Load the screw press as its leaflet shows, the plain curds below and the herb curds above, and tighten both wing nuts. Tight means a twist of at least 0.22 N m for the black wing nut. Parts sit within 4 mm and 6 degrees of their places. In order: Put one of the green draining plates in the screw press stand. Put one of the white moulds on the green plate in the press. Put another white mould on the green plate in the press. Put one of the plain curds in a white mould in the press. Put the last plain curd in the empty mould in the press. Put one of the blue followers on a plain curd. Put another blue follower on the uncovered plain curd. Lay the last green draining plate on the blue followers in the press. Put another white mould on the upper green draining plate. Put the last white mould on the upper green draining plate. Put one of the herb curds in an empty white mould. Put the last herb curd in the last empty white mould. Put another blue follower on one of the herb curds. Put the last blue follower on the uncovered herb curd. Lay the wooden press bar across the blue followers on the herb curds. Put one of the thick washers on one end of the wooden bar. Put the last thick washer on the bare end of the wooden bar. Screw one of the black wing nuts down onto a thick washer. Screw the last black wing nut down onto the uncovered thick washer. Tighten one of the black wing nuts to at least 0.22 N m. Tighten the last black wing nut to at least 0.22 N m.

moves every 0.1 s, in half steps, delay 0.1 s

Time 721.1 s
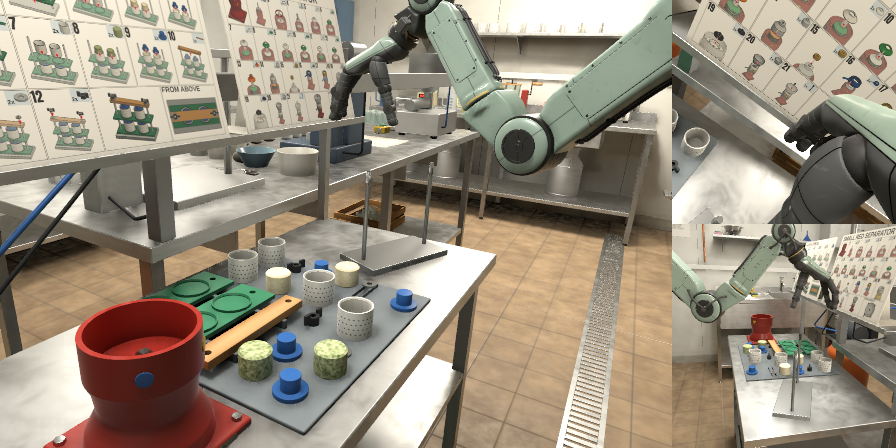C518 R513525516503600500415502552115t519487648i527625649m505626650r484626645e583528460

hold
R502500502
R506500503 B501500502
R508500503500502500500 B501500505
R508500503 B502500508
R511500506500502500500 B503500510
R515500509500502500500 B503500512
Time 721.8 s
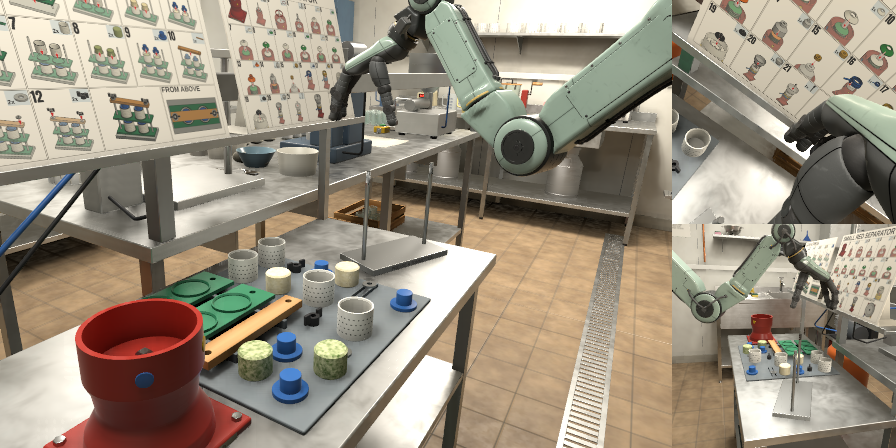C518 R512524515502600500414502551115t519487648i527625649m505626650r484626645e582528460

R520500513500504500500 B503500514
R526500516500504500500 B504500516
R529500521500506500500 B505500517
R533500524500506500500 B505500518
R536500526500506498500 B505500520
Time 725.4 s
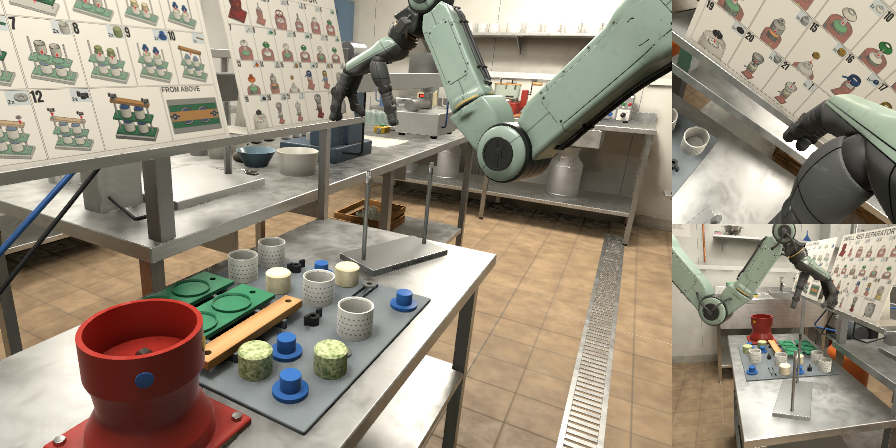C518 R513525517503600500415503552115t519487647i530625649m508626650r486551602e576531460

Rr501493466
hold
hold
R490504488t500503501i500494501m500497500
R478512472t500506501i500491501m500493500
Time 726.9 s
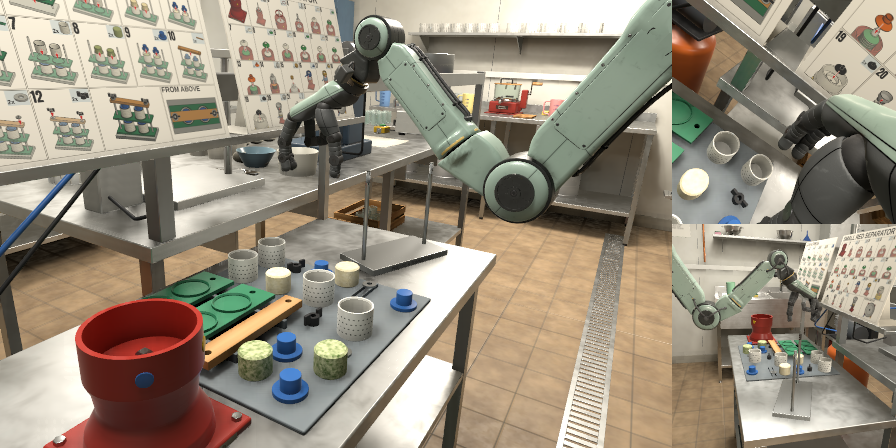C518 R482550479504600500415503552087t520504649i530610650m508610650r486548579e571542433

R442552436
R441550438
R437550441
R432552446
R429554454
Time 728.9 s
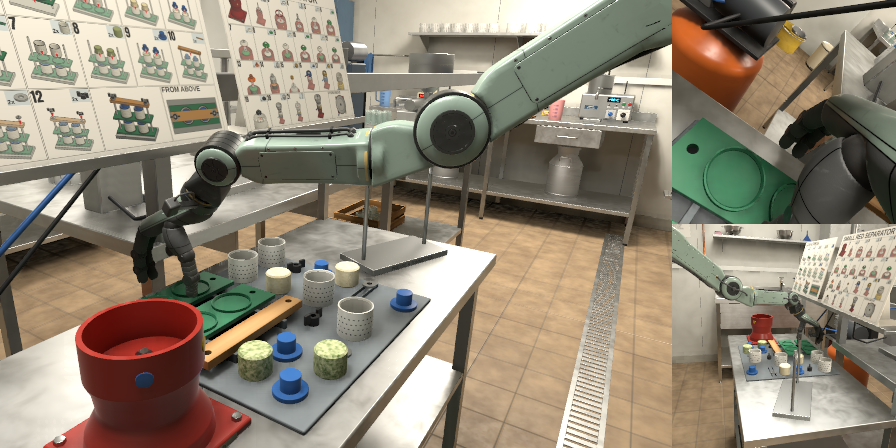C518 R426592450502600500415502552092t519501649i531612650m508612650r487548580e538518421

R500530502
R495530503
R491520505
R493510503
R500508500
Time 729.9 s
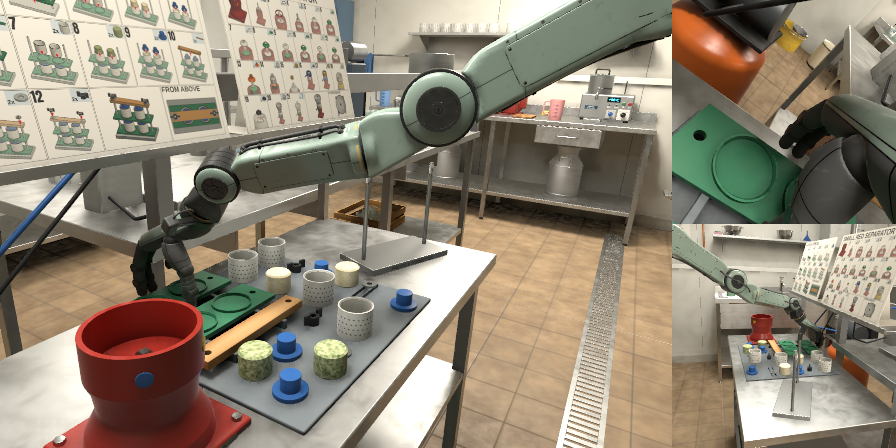C518 R425599450503600500415502552085t519503649i530608650m508608650r487548580e533511423

Rt500499500i500490500m500490500
Ri500489500m500489500
Ri501500500m500489500
Rt500509500i500501500m500500499
Rt501523500i499495500m500499499r500500497
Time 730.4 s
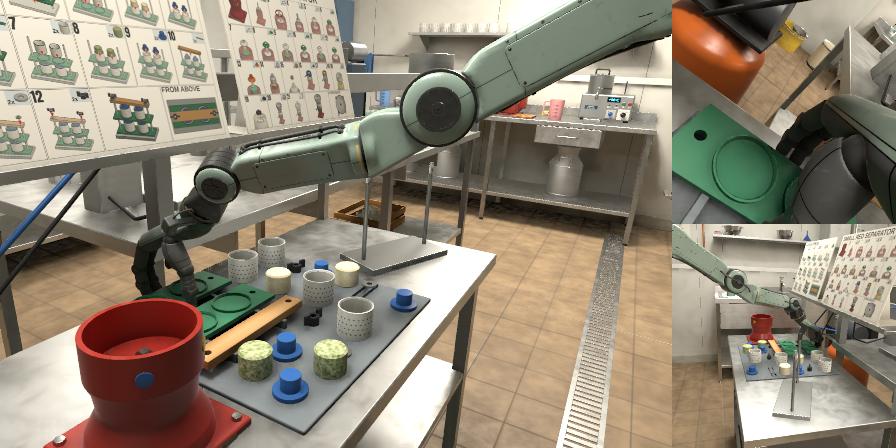C518 R425599450503600500415502552079t519501649i531601650m508597650r487548580e533511423

Rt501533498i499487499m500494498r500500496
Rt501529498i499486499m500487498
Rt502529497i499483498m500484497r500500496
hold
Ri499484499m499484497r500500497
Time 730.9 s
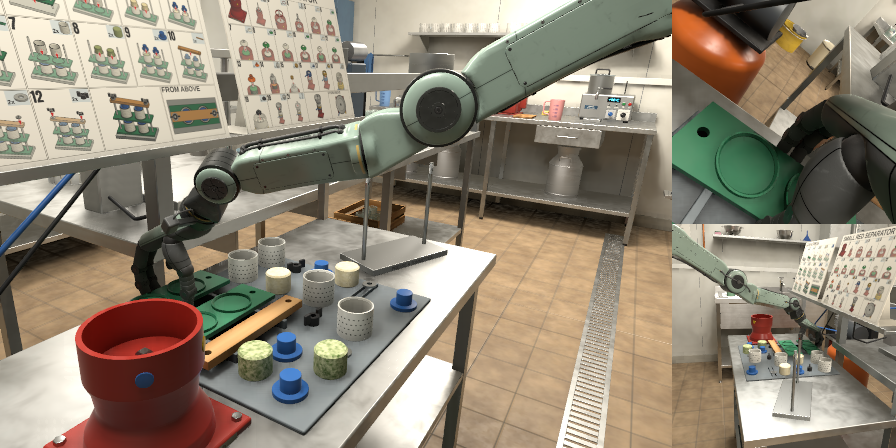C518 R425599450502600500415502552074t519507649i531600650m509600650r487548574e533511423

Rt502530497r500501497
hold
R500496500r500501497
R504482501
R506468501r500501497
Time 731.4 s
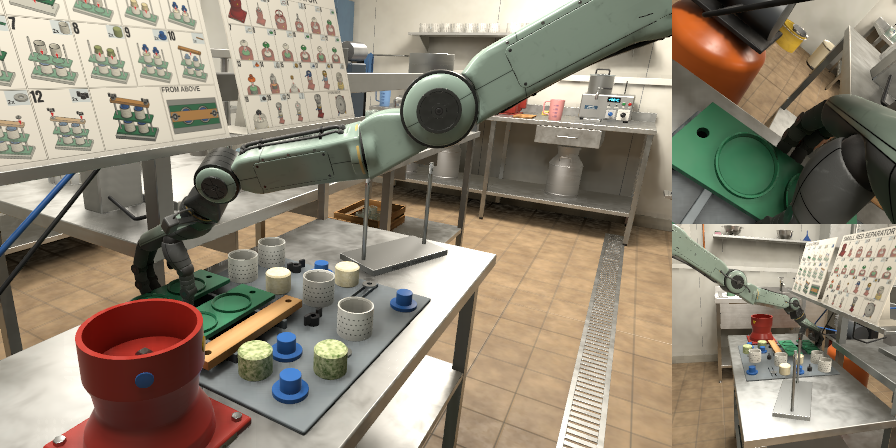C518 R425598450503600500415502552074t519507649i531600650m508600650r487550570e535513422

R510462502500502500500
R520460503
R532464505498504500500r500501499
R535464508
R537462510500504500500
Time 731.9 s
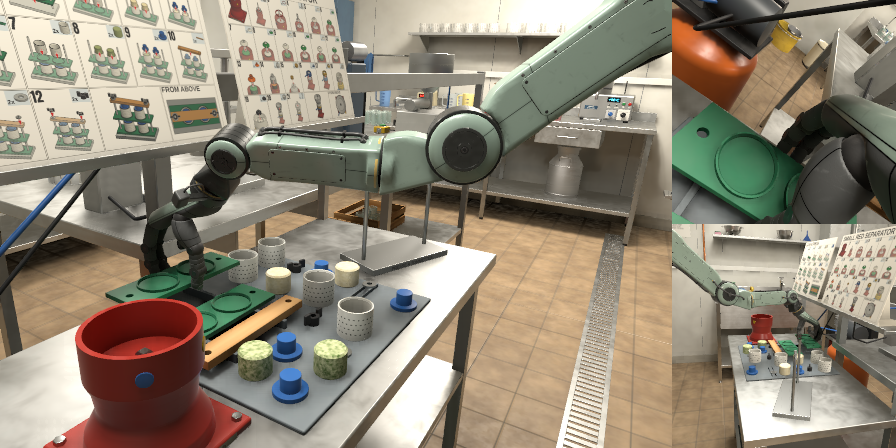C518 R433586452502600500416501554074t519507649i531600650m508600650r487551567e545525421

R547462512500504498500
R556460515500506498500
R566456519500506498500
R575452524500506498500
R580450529498508498500
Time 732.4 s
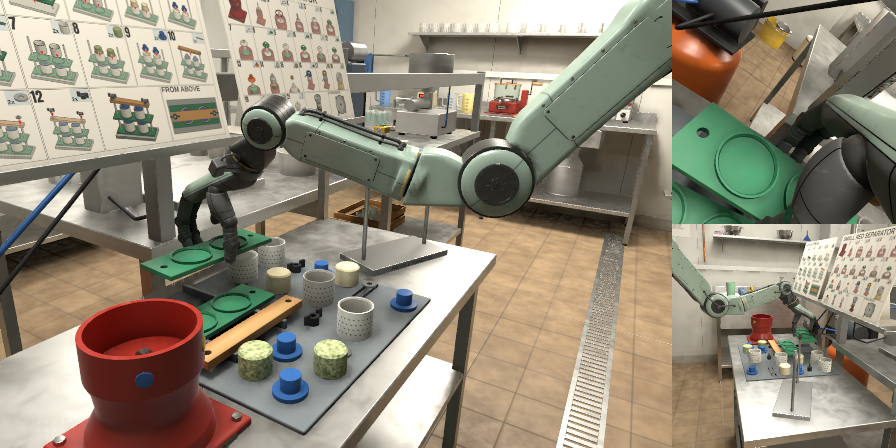C518 R448575456501600500419501559074t519507649i531600650m508600650r487551567e558537421

R582450534498508498500
R581450536500508498500
R579450537500508498500
R578450541499508496500
R580452542499506496500
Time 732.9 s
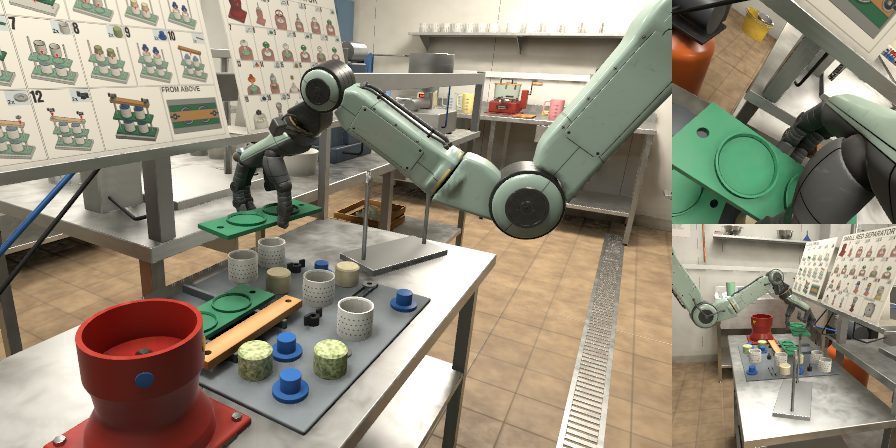C518 R473560467501600500424501565074t519507649i531600650m508600650r487551567e570543423

R580452544500506498500
R580452545500508498500
R577452547498508498500
R575454551498508498500
R574456557501508496500
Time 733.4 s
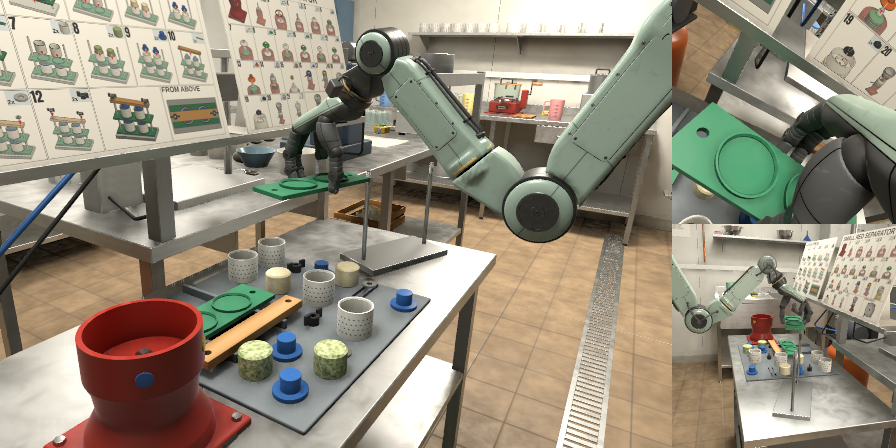C518 R495547480501600499429501570074t519507649i531600650m508600650r487551567e577546428

R573458561501508496500
R570462566500508498500
R569470572500508498500
R567478576500508498500
R564486577500508500500
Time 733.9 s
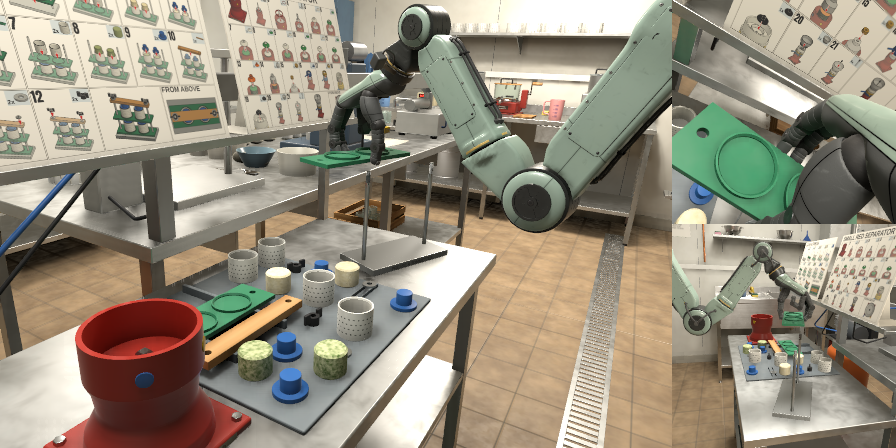C518 R513539497502600500433502575074t519507649i531600650m508600650r487551567e581544438

R564494577500508500500
R566502578500508498500
R565510573500508498500
R563520571500508500500
R551528559500506500500
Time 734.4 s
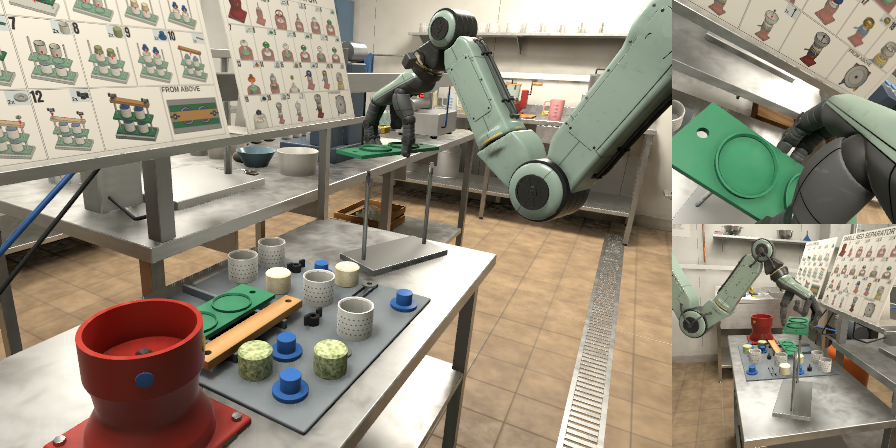C518 R533542519502600498440503580074t519507649i531600650m508600650r487551567e589544447

R534534538
R517528519502502498500
R505512505
R500502498
hold
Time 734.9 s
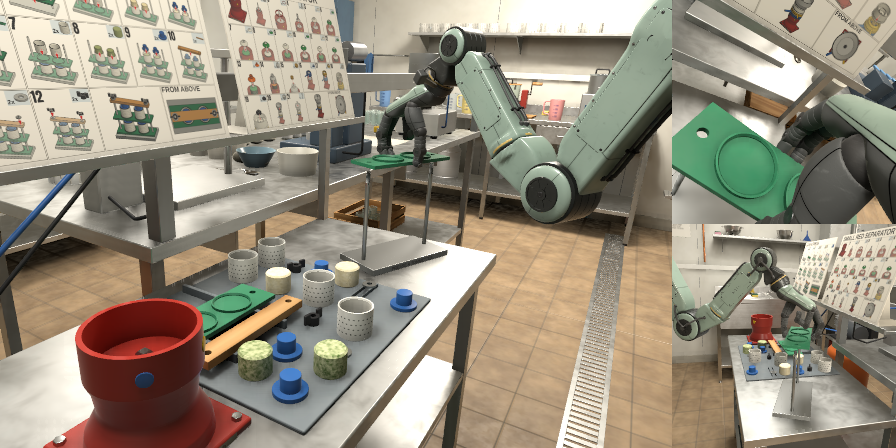C518 R536547523502600499440502580074t519507649i531600650m508600650r487551567e592545446

hold
R500500500
R502502500500498502500
R502504500
R502504502
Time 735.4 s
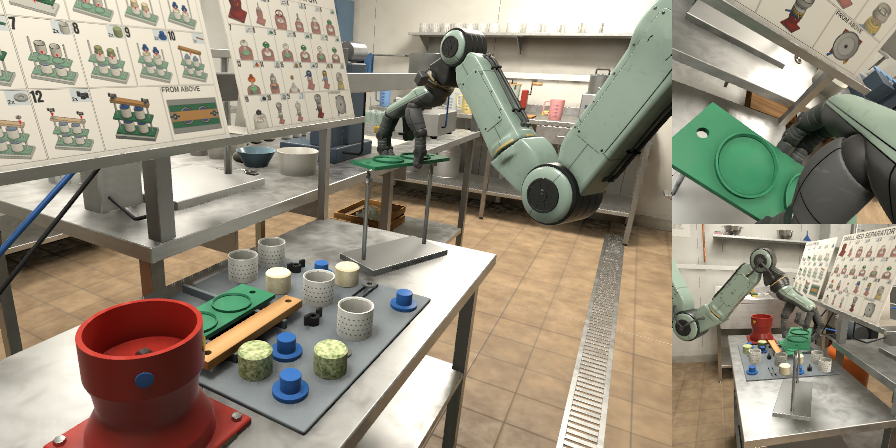C518 R537547523502600499440502580074t519507649i531600650m508600650r487551567e593545446

R500506502
R500508500
R500508498
R500508498
R500508500
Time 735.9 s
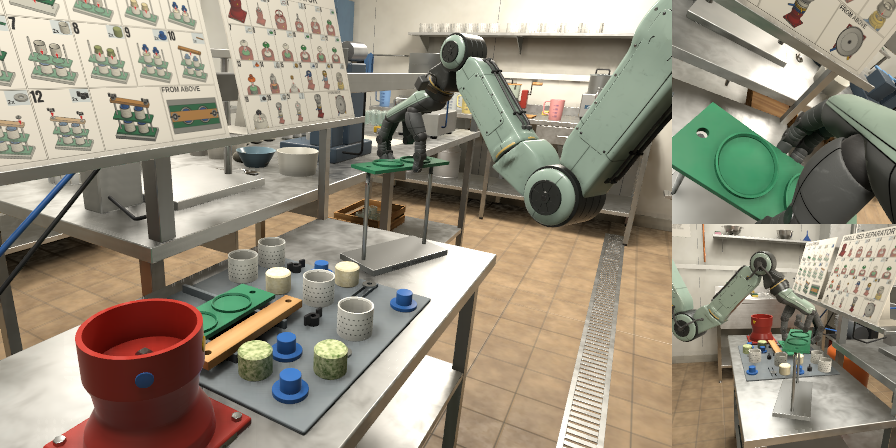C518 R537550523502600499440502580074t519507649i531600650m508600650r487551567e593546445

R500508500
R500506500
hold
hold
R500512498500500502500
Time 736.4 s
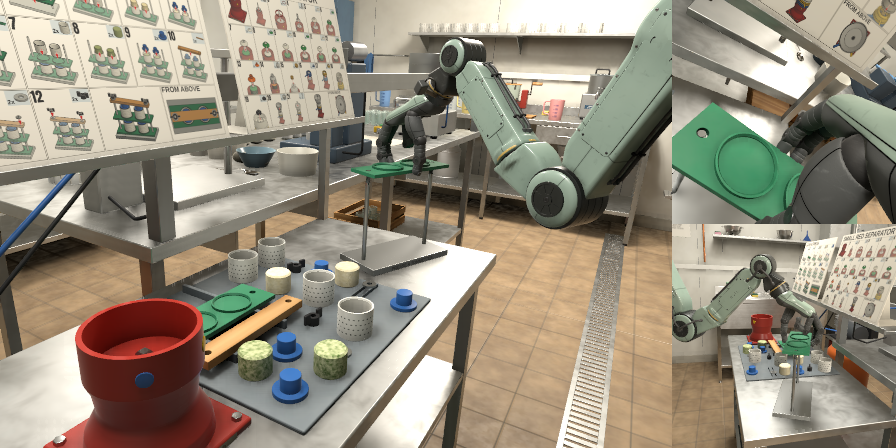C518 R536551524501600499440502580074t520507649i531600650m508600650r487551567e594546444

R500528500
R500546502
R500560502
R500568500m500486498
R500568500
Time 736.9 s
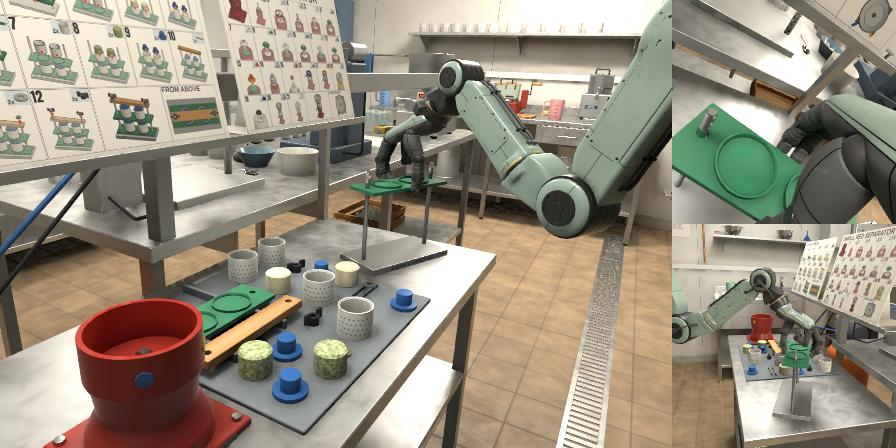C518 R536565524501600498440502580074t520507649i531600650m508600649r487551567e598549438

R500570500
R500570498
R500570498
R500570498
R498568500
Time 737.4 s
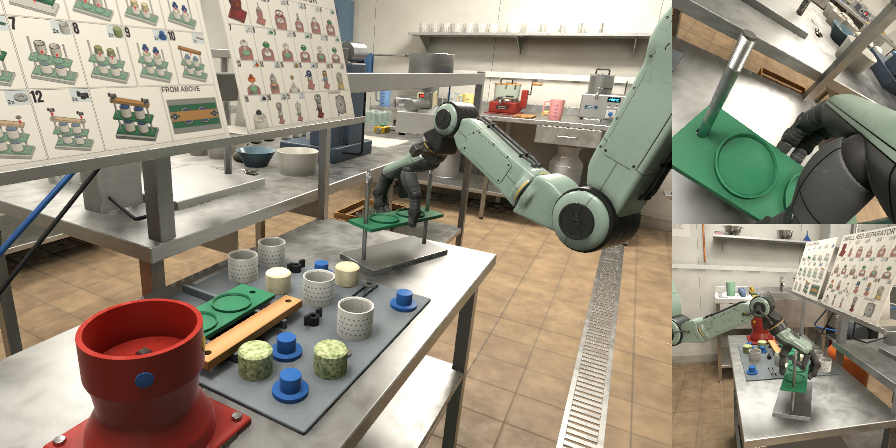C518 R536585524501600498440502580074t520507649i531600650m508600650r487551567e602552431

R498568500
R500560500
R500546500
R500524500
R500508500
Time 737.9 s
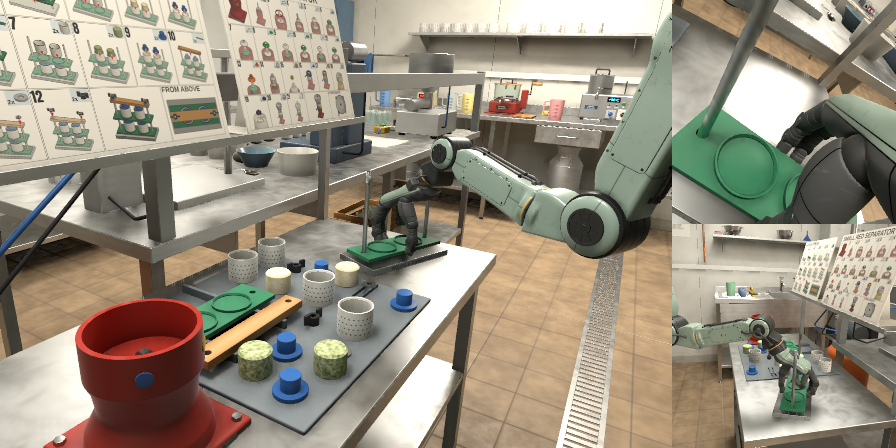C518 R536599524501600499440502580074t520507649i531600650m508600650r487551567e603553429

hold
R500500500
Rt500523498i499489499m500490498
Rt500508500i500496500m500496500
R500498500t500499500i500501500m500501500
hold
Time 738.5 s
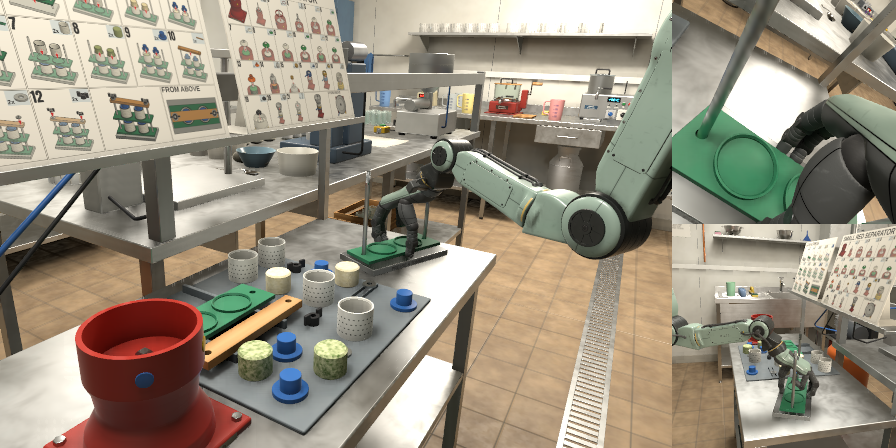C518 R536599524501600499440501580076t519505648i531600650m508600650r487551567e603553429

Ri500501500m500501500
Rt500500501i500501500m500501500
Rt500498500i500503500m500503500
Rt500494500i500509500m500508500r500499504
R500498498t500493500i500510500m500511500r500498506
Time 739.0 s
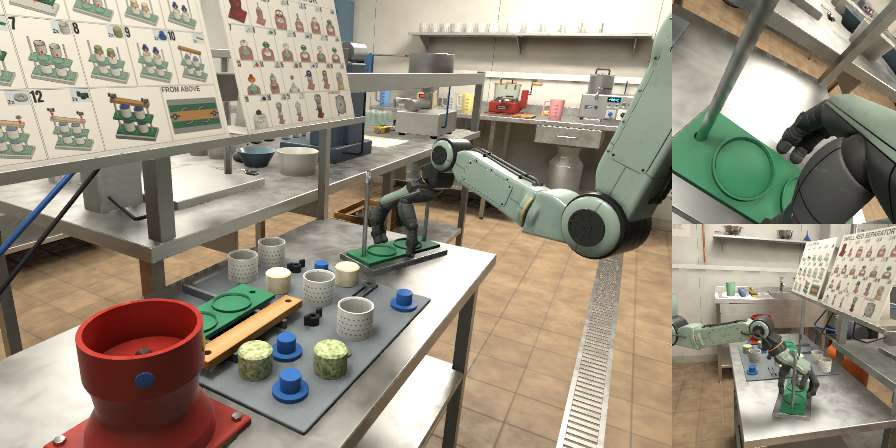C518 R536599524501600499440502580087t519500649i531607650m508607650r487551569e603553429

R501486496t500496500r500499506
R502472490t500503500i500497500m500497500r500498509
R505466468t500508500m500495500
R507466446t500510500m500495500
R508464428t500504500i500496500m500496500
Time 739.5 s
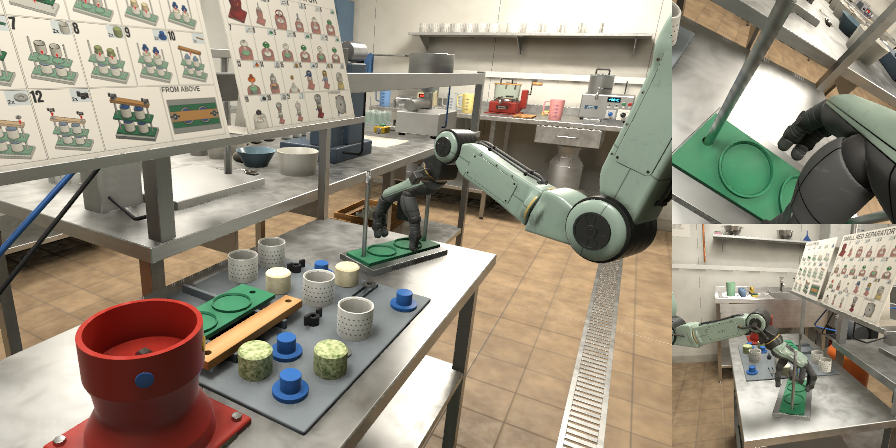C518 R537592517501600499440501580083t520505649i531607650m508607650r487548579e605554424

R506464414t500504500i500496500m500496500
R499466409i500499500m500498500
R487468409498498498500t500512500i499495500m500495499r500501498
R468472414t500501500i500499500m500499500r500500501
R450478421498498500500t500505500i500496500m500497500r500500499
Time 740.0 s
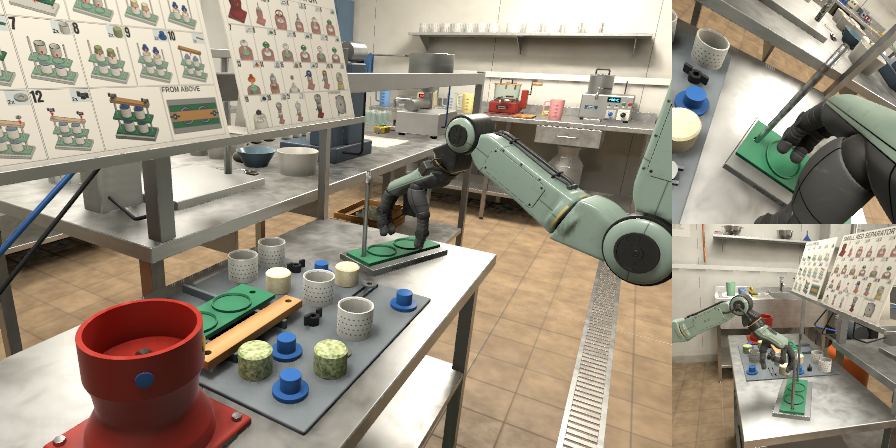C518 R534582493501600500440501580068t520514649i530601650m508601649r487549579e612556412

R434482430498498500500t500495500i500502500m500502501r500500501
R425482439m500502500
R420482444498498500500
R418486444
R420498442498498500500
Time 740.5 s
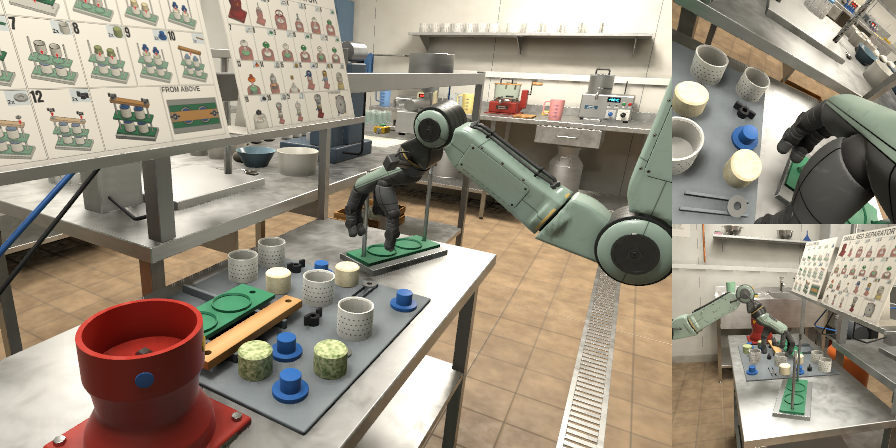C518 R514578475502600499439502579075t519509649i531603650m508603650r487549579e604555414

R422512445
R425524449500498500500
R432532456
R449534467
R467528480
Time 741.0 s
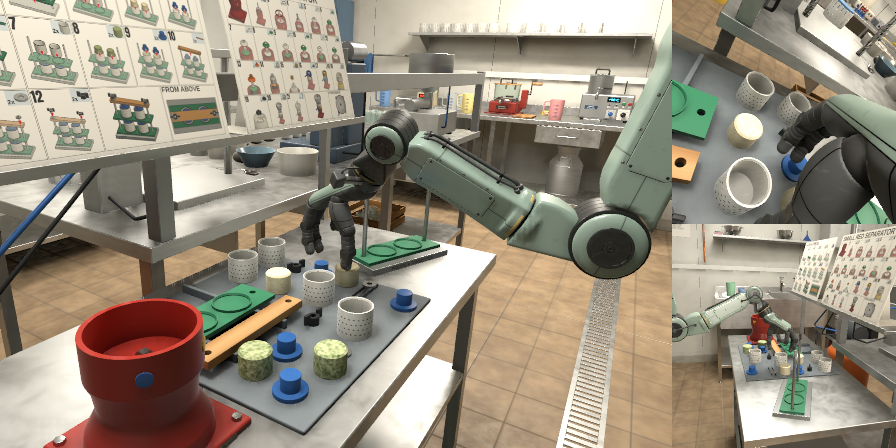C518 R494585462503600500438502578075t520509649i531603650m508603650r487549579e594553414

R485518491
hold
hold
hold
R500510498
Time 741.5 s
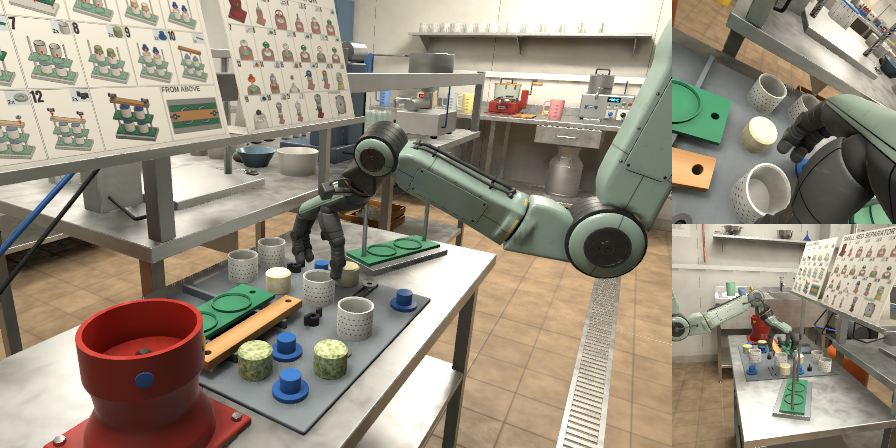C518 R493587461502600499438502578075t520509649i531603650m508603650r487549579e594553414

R498520498t500501500i500499500m500498500
R498524498t500504500i500496500m500495500
R500522500t500506500i500494500m500494500
R500522500t500508500i500492500m500492500
R502520500t500509500i500491500m500491500
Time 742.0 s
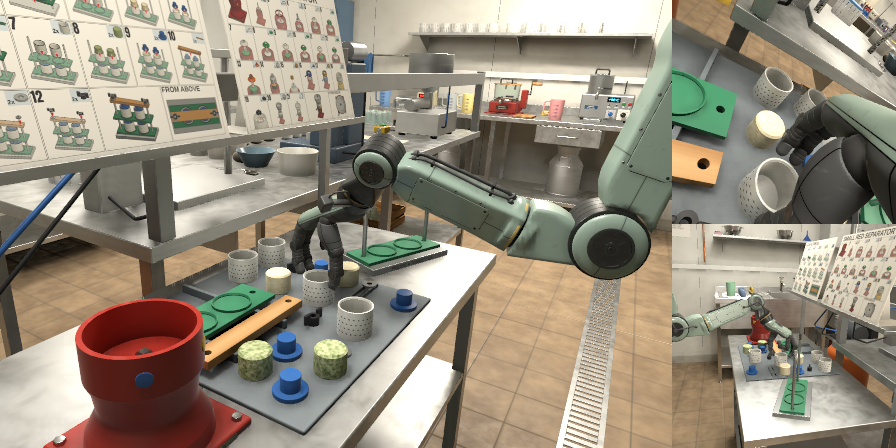C518 R493593461502600499438502578063t520515649i530597650m508597650r487549579e595554414

R502512500t500510500i500489500m500490500
R500504500t500509500i500495500m500495500
Rt500501499i500500499m500499499
Rt500506499i500498499m500498499r500500498
Rt501511498i499495499m500495498r500500496
Rt501512499i499494500m500494499
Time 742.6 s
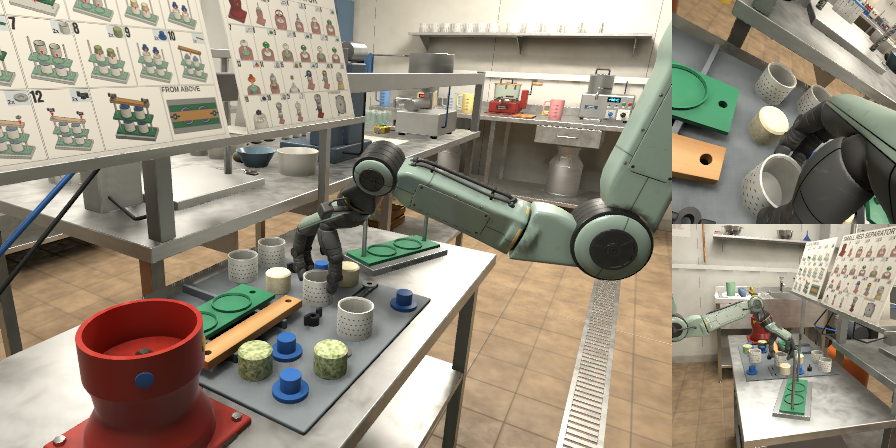C518 R493594461502600499438502578053t520519649i531591650m508591649r487549577e595554414

Rt501513498i499493499m500492498r500500496
Rm500492499r500500497
R502496500r500500497
R506476503m500493499r500501497
R515454509
